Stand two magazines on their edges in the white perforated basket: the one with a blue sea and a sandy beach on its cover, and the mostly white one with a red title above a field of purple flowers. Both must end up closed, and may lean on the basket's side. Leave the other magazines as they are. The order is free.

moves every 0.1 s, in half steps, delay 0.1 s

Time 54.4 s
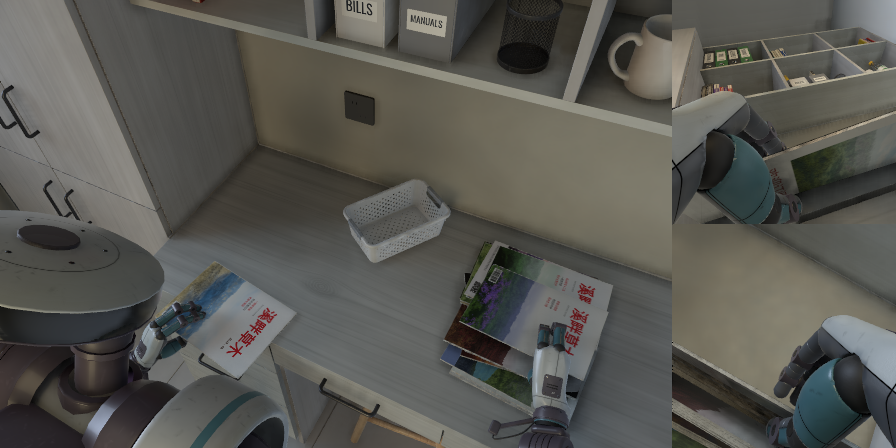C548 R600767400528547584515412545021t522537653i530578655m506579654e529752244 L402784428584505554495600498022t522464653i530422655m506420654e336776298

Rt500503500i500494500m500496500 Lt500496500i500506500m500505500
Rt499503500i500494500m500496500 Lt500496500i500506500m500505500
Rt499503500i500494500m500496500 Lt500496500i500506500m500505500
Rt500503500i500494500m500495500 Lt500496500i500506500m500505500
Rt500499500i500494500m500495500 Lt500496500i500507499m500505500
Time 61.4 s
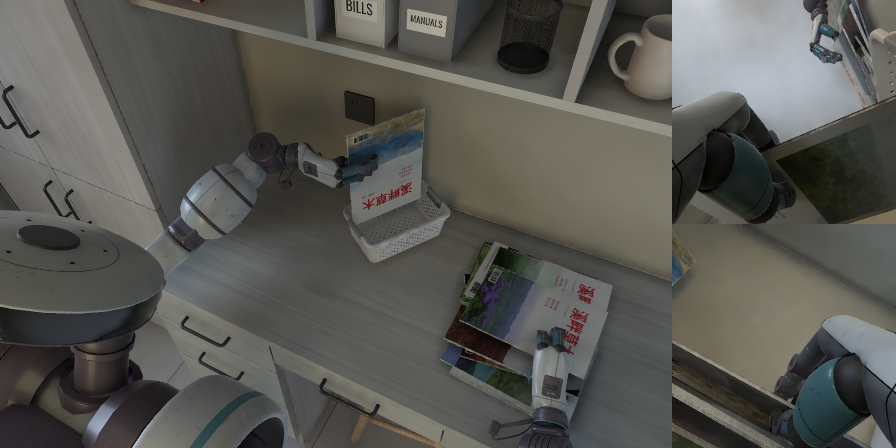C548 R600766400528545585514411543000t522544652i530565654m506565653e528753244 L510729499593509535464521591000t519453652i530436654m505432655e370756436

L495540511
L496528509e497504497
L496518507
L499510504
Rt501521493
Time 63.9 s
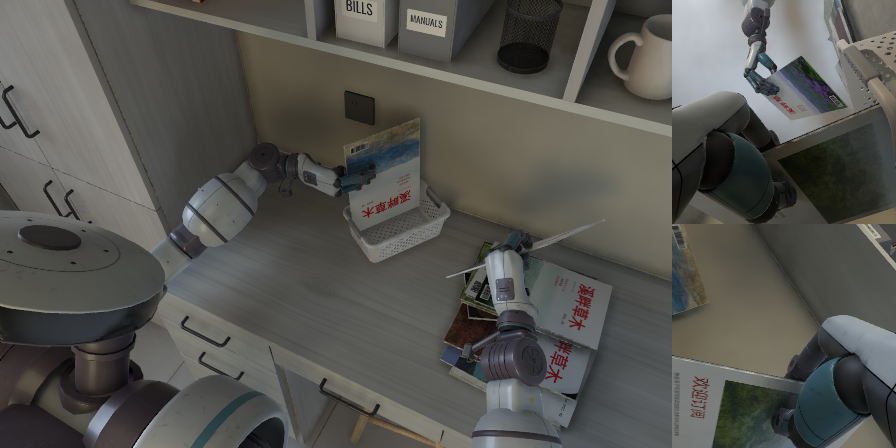C548 R576712426556535575465428560000t520545652i530561653m506567654e548740257 L509735501593509535464521591000t521453653i530436654m506432654e370758434

R433468566478504472500e562448566
R435468565478504472500e545476580
R435470565475504474500t505520493i499484492e526506601
R433470566475504476500e519514611 Lt507476491m500510495
R433472566477502476500e518502615
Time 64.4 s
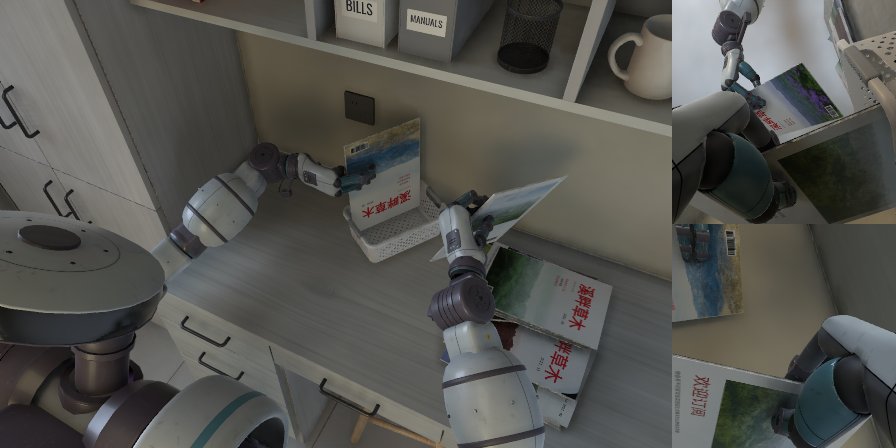C548 R562705441568535565454451574000t520545652i527561653m507566654e558736280 L509735501593509535464521591000t521453653i530436654m506433654e370758434

R431474568477502474500t506521493i501486493
R428478569478504472500
R425492573481502475500 Lt507476491m501508496
R423506574483500475500
R423518574485500478500
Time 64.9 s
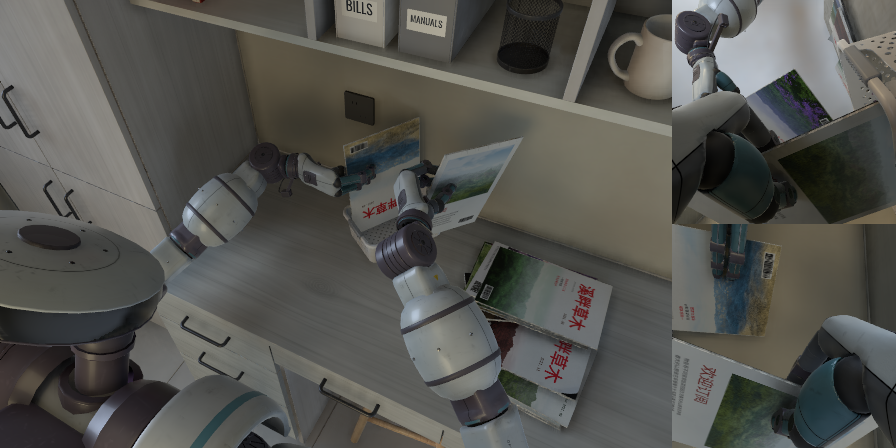C548 R541703461578527556448480583000t521545652i526562653m507565653e558738313 L509735501593509535464521591000t521453653i530436654m506433654e370758434

R423522572489500479500
R423522572489500479500
R426524571489500479500
R439520559490500483500
R453514542493500488500
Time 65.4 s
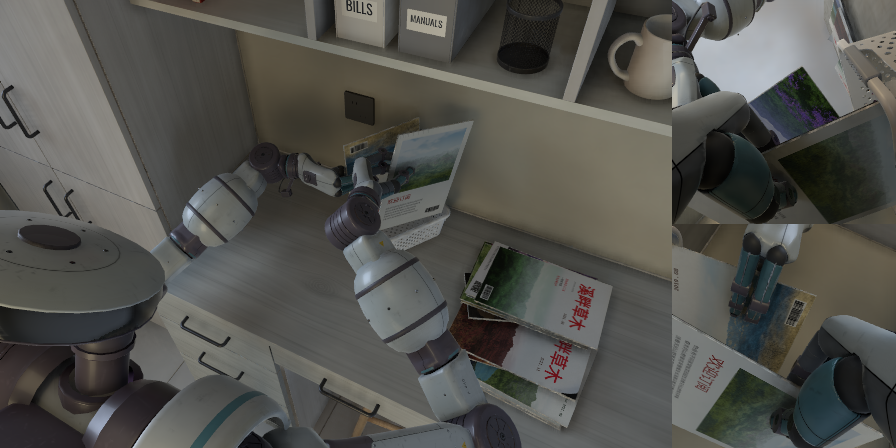C548 R525708478583519553446497584000t522545652i526562653m507564653e547742339 L509735501593509535464521591000t521453653i530436654m506433654e370758434

R475506521497498493500
Rt502521492i503485494m500496498e503494507 L500498498
hold
R500498500500500500500
Ri498484492
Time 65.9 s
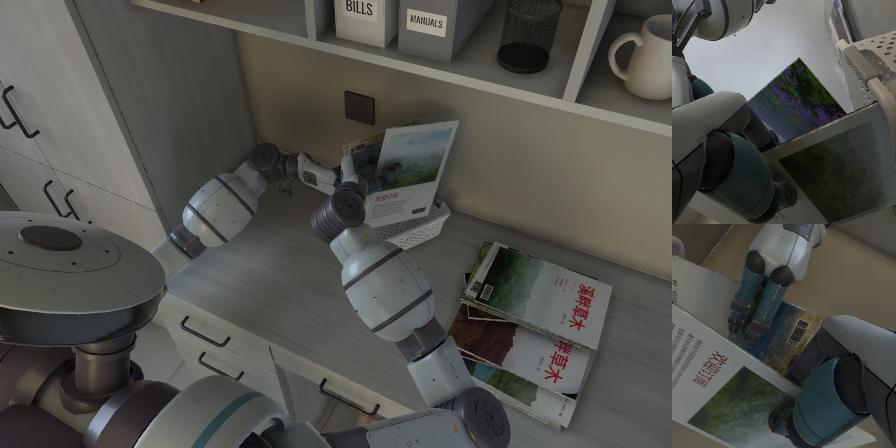C548 R522709481583517553446500584000t523544652i531562654m506565653e546742343 L509735501593509535464521591000t521453653i530436654m506433654e370758434

hold
R499502496503500497500
R498504491508500494500i503485494
R495508486512502491500
R493510484517504488500
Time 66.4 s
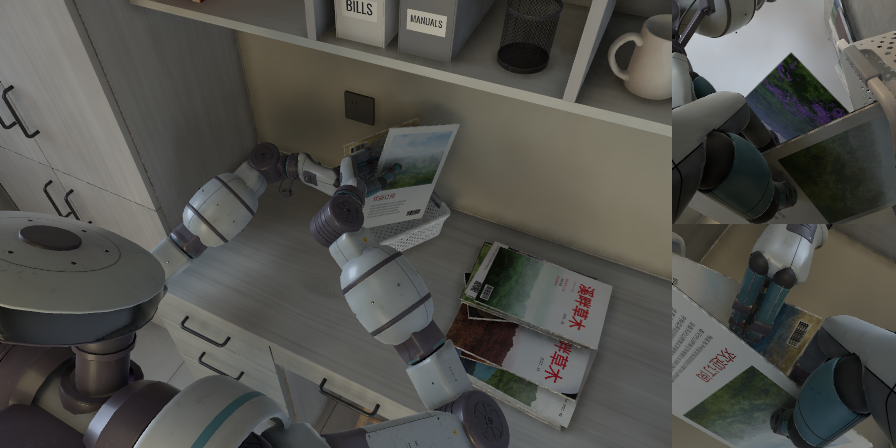C548 R521709479584512553447497584000t521545652i526562654m506564653e545744340 L509735501593509535464521591000t521453653i530436654m506433654e370758434

R492512484518504486500
R492512484518502484500
R492512484520502484500
R494512482520504486500
R493510486515504487500
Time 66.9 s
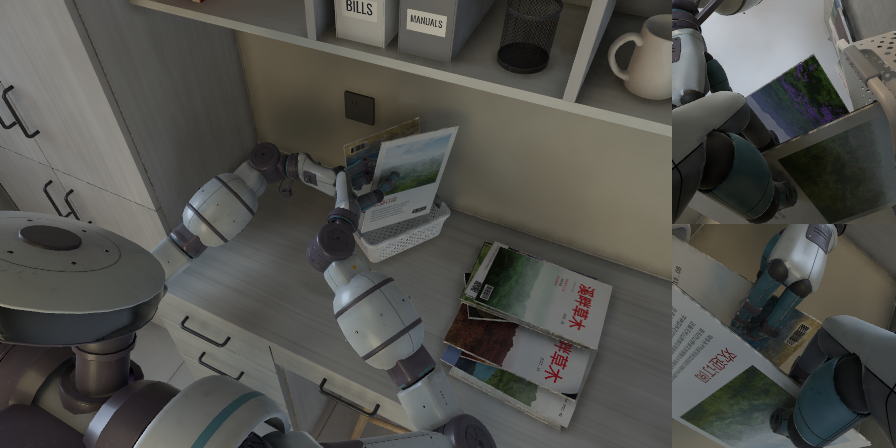C548 R520712475585493551448489585000t522545652i527562654m506564653e540754332 L509735501593510535464521591000t521453653i530436654m506433654e370758434

R494506490511502490500t501521492i502484493
R497504495508500494500
hold
hold
hold
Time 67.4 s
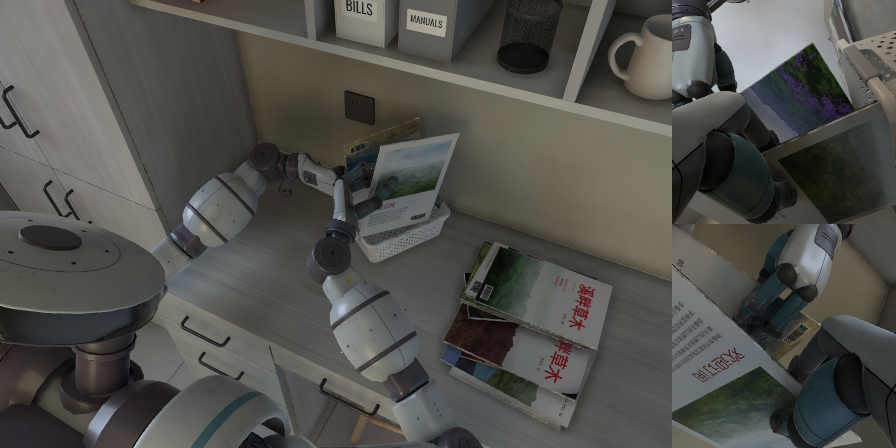C548 R519713474585486550448487585000t521545652i530562654m506565654e538756330 L509735501593509535464521591000t521453653i530436654m506433654e370758434

R507500504
R514500510
R525502514502498500500
R531504518502496500500
R531514516502496500500
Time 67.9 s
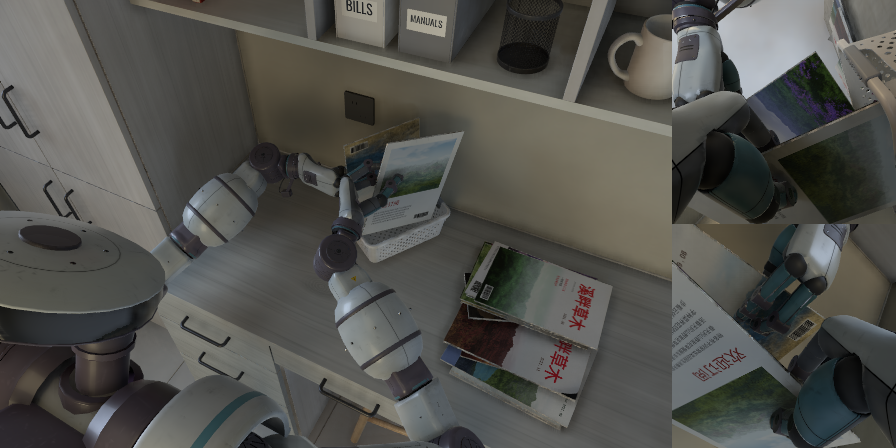C548 R525713477585486551447486584000t521545652i530562654m506565654e539755329 L509735501593509535464521591000t521453653i530436654m506433654e370758434

R524524510504496501500e504500484
R514534501504498501500e496510481
R507538496504500501500e488518481
R501540494504500501500
R501540494
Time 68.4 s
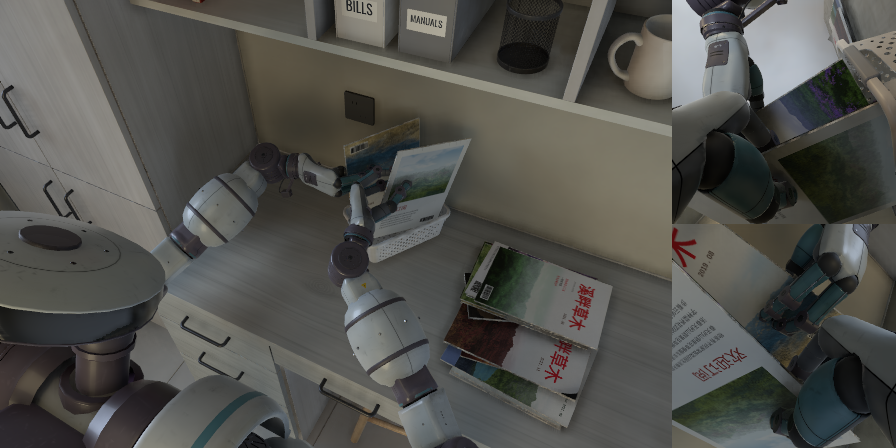C548 R527722478584486552446483583000t521545652i530562654m506566654e537758325 L509735501593509535464521591000t521453653i530436654m506433654e370758434

R501534494502500500500 Lt508476491i499517492m501509495
R499524496502500500500
R499510498
hold
hold
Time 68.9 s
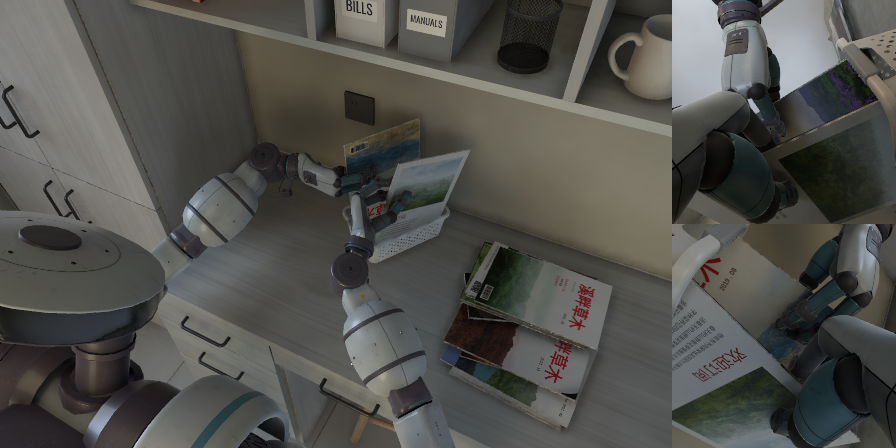C548 R528727477584485552446481582000t521545652i530562654m506566654e535761322 L509735501593509535464521591000t522453653i531436654m506433654e370758434

R500500498
R503502497 L498500500502500500500
R506502493 L499500498504500501500
R507504489 L499500498508500502500
R510506486502498499500 L499502498510502502500
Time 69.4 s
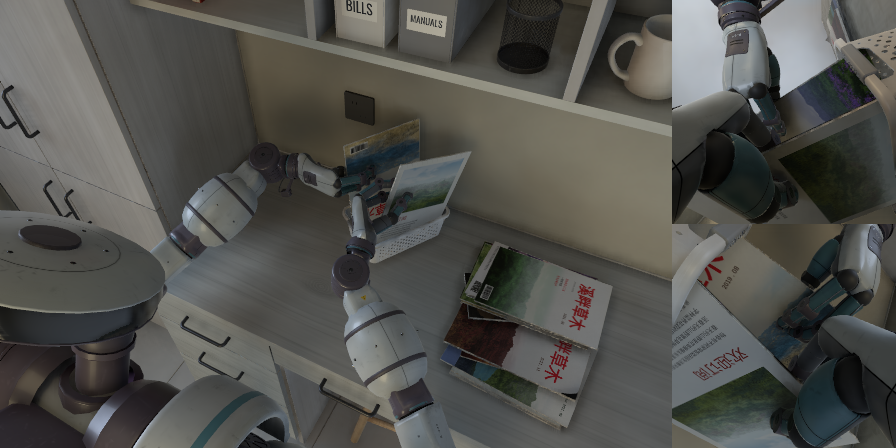C548 R529728476584486552446481582000t521545652i530562654m506565654e536761321 L509735500593509535464518591000t523453653i531436654m506434654e370758434

R507512489 L498500500508502502500
R499514494 L498500501506500501500
R491514494 L497500503
R487514493 L497500505
R485514492 L497500505
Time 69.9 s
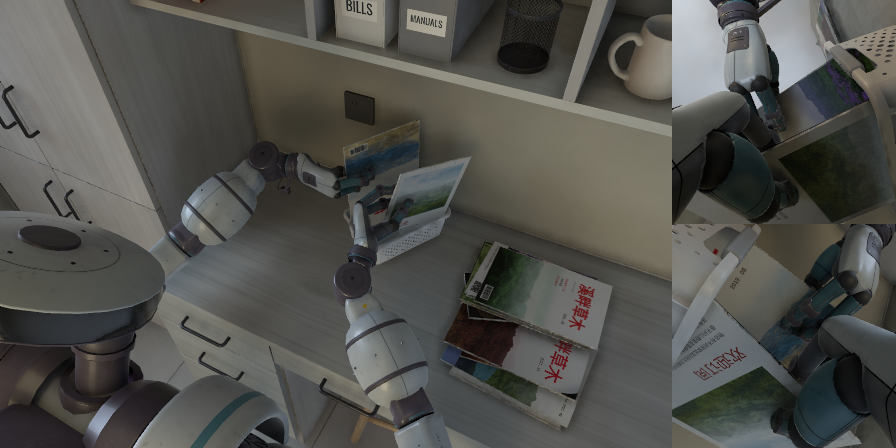C548 R527732473584484552445481582000t521545652i530562654m506565653e534763317 L508735501593509535464514592000t523453653i531436654m506434653e369757435

R483514492e495504497
R483514492 L497500503
R485512492 L497500505
R485512492
R487512493 L497498503t505476491m500507497
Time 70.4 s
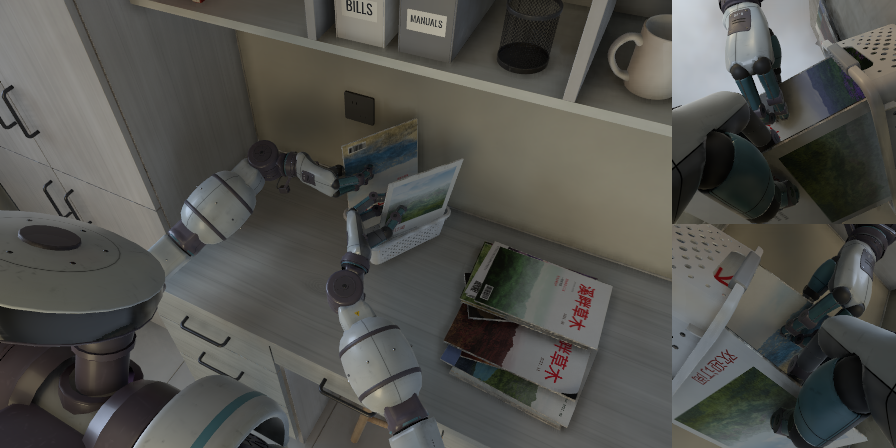C548 R523735471584484552445481582000t521545652i530562654m506565653e532765316 L507736502593509535464514592000t524453653i531435654m506434653e369757435

R489508495
R493506496 L500498502
L500500502
hold
R500500500
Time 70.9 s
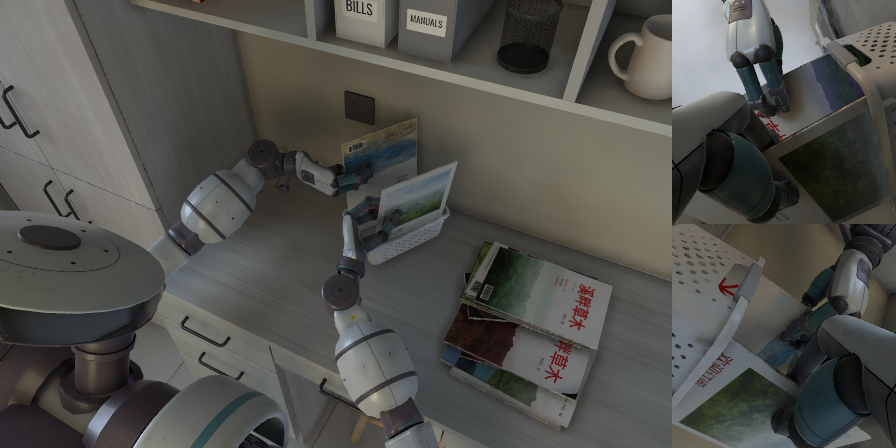C548 R522736470584484552445481582000t520545652i530562654m506565653e531766315 L507736503593509535464514592000t524454653i531435654m506435653e369756435

hold
Rt503521492i499484492
R498502500 L499500498502500500500
R497504497 L499500496502498500500
R497506497 L499500496502498499500
R497506497 L499500498504498499500t504476491m500506497
R497506497 L499502498
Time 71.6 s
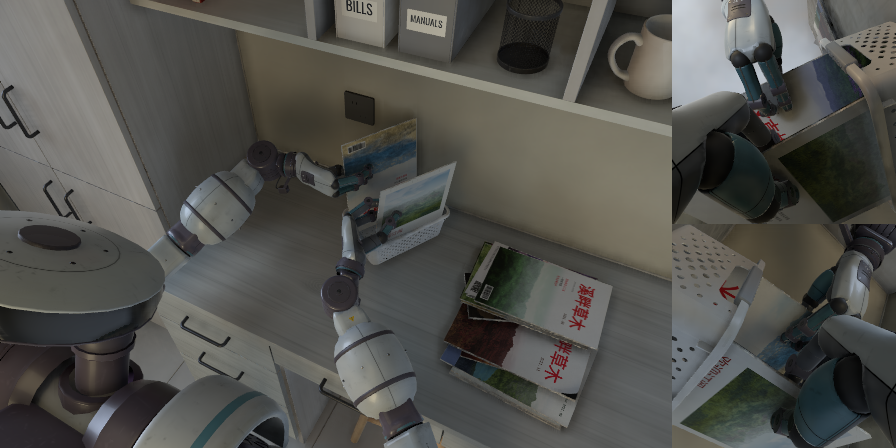C548 R522737470584484552445481582000t521545652i533561654m506565653e531767315 L507736502593508536463513592000t524454653i531435654m506435653e369757435

R497506497t504521492 L499502498502496500500
L499502496504496501500
R500504500
L499500498
hold
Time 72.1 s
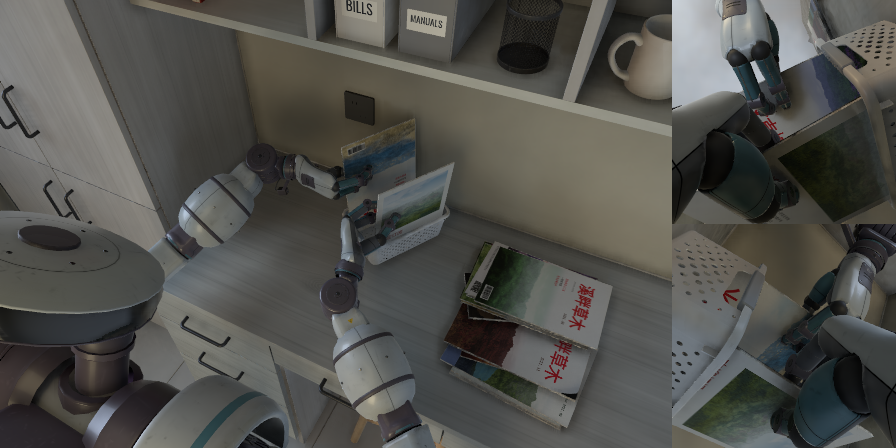C548 R521738470584484552445481582000t521545652i533562654m506565653e530767314 L507736502592507539461510591000t523454653i531435655m505435653e367758434

hold
Lt503476491i497518492m501505497
Rt505521492i496483491
L500502500504500501500
L500506500506500501500t503476491i503519491
R498500500t507522492i501485493 L500508500
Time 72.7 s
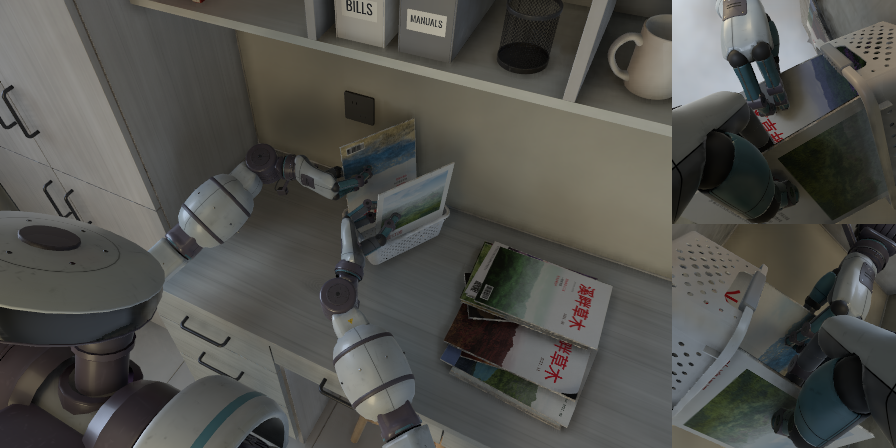C548 R521739470584484552445481582000t519545652i527562653m506565653e530767314 L507737502592507539461508592000t523453653i525435654m506435653e367758434

L500508500
L500508500t501476491i503520491
Ri497484492 L500508500
L500508500
R500500500500500500500 L500500500
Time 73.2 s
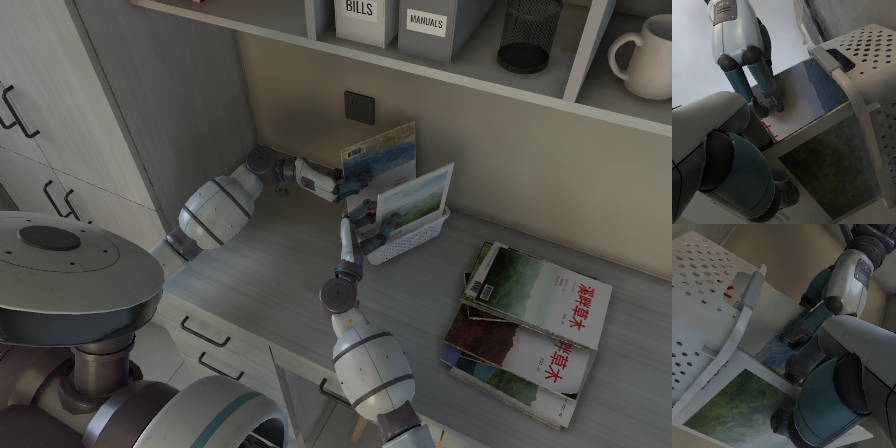C548 R521738470584484552445481582000t521545652i535561653m506565653e530767314 L507738502592507539461508592000t523453653i529435654m506435653e368759433

Rt506522491i494483491
hold
hold
R500500500t507522492i498484493 Lt500476490i500519491
hold
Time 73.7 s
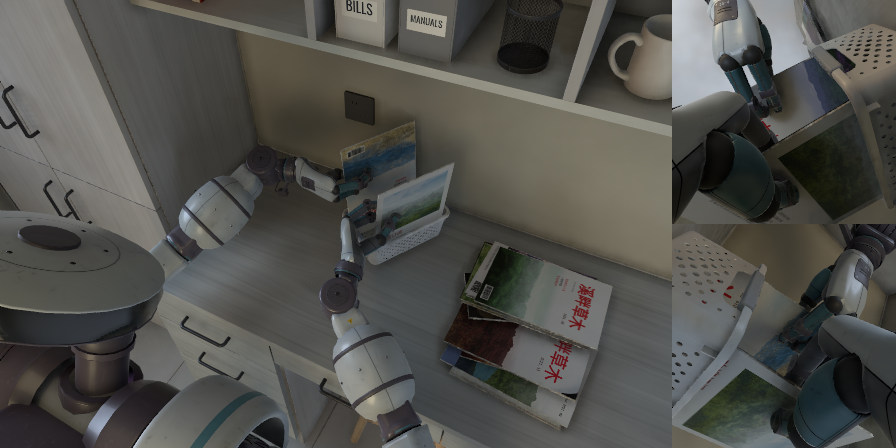C548 R521738470584484552445481582000t521545652i529562653m506565653e530767314 L507738502592507539461508592000t523453653i528435654m506435653e368759433

Ri500485493
L498502500
hold
Ri496484492 L500502500t499477491i501520491m500504498
Ri495483491
hold
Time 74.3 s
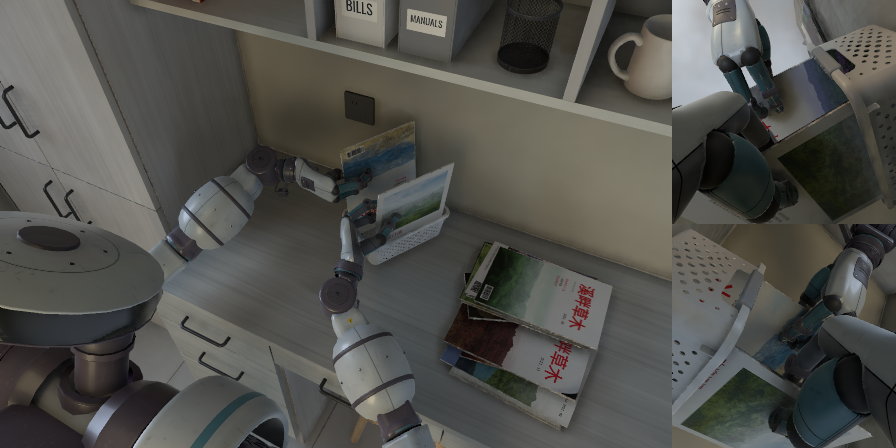C548 R521738470584484552445481581000t523544652i535561653m506565653e530767314 L507738502592507539461508592000t523453653i534435654m506435653e368759433

Li495517492
Lt500499500i500493501m500493500
Ri498484492 Li499493501m501493500
Lt501500500i503494501m501493500
Ri499485493 Li504494500m501493499
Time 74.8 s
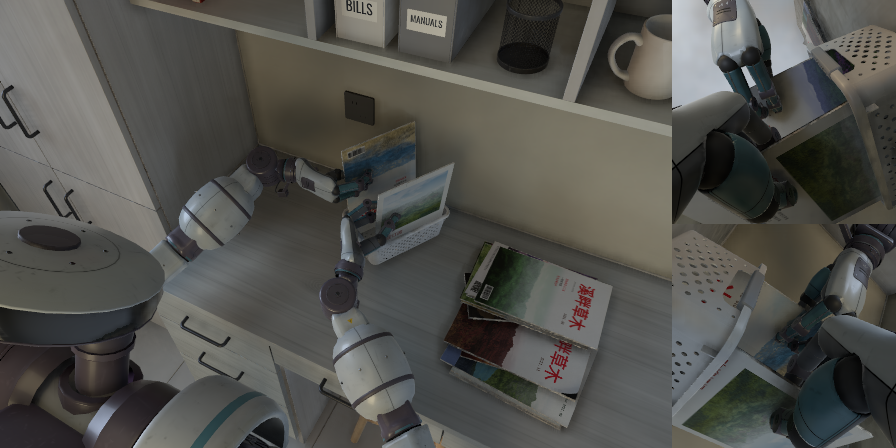C548 R521738470584484552445481582000t521544652i526561653m506565653e530767314 L507739502592507539461508592005t522453653i534429655m506428653e368759433

Ri503488495 Li503494500m500493499
Li502494500m499492500
Li501494500m499491501
Rt505522492i501486494 Li501493500m499490501
Li501492500m499493501
